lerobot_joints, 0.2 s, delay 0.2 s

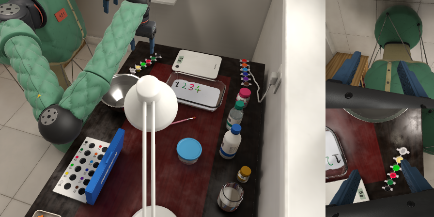R joints 81 49 -65 129 -83 108 -4, 573 -168 182, 0 -1 -100, -100 10 0, 72. L joints 119 33 -95 139 131 -86 85, 365 52 233, -26 16 -95, -28 -95 -8, 66. Torso joints 481. Camera 839 -980 804, -14 63 -76, 98 21 -1
{"right_j1.pos": 81.2, "right_j2.pos": 48.7, "right_j3.pos": -65.0, "right_j4.pos": 129.4, "right_j5.pos": -83.2, "right_j6.pos": 108.4, "right_j7.pos": -3.8, "right_grip.pos": 65, "left_j1.pos": 119.4, "left_j2.pos": 33.5, "left_j3.pos": -94.6, "left_j4.pos": 139.2, "left_j5.pos": 131.3, "left_j6.pos": -85.9, "left_j7.pos": 84.5, "left_grip.pos": 60, "t1.pos": 481.0}

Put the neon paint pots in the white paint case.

{"right_j1.pos": 89.3, "right_j2.pos": 38.4, "right_j3.pos": -78.4, "right_j4.pos": 126.1, "right_j5.pos": -84.3, "right_j6.pos": 99.2, "right_j7.pos": 25.8, "right_grip.pos": 60, "left_j1.pos": 119.5, "left_j2.pos": 33.4, "left_j3.pos": -94.5, "left_j4.pos": 139.1, "left_j5.pos": 131.5, "left_j6.pos": -86.0, "left_j7.pos": 84.5, "left_grip.pos": 60, "t1.pos": 479.2}
